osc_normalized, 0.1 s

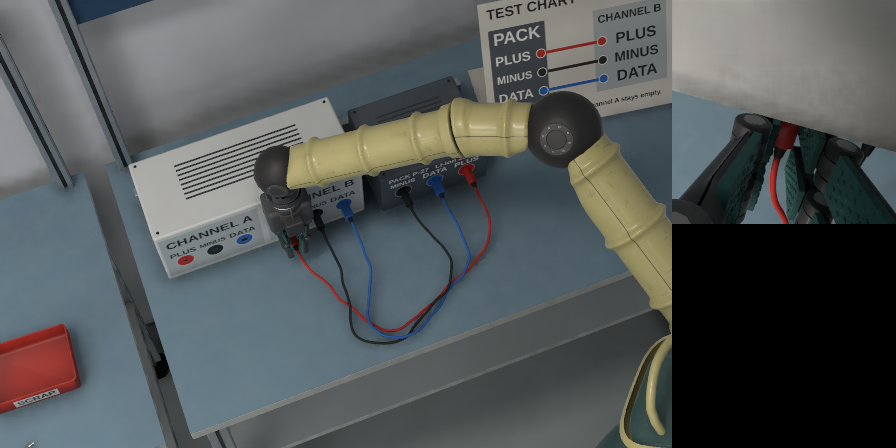R 863 42 66, 0 0 -100, -39 -92 0, 15. Camera -40 609 1850, 42 -31 -85, -68 -73 -7

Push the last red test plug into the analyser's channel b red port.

[0.011, -0.009, 0.000, 0.000, 0.000, 0.000, 0.99]
